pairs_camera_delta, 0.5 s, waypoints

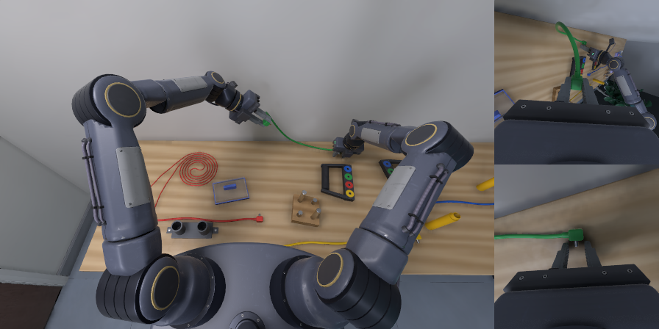R 426 -44 947, 4 35 94, 98 15 -10, 30. L 64 -157 737, 78 35 52, 63 -42 -66, 21. Base. Camera 784, 0 -55 -84

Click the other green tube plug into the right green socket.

R: position x=+0 y=-1 z=+0 grip=-30 | L: position x=+0 y=+0 z=+0 rotation rx=+0.1 ry=+0.0 rz=+0.0 grip=-20 | base forward=+0 left=+0 turn_left=+0.0
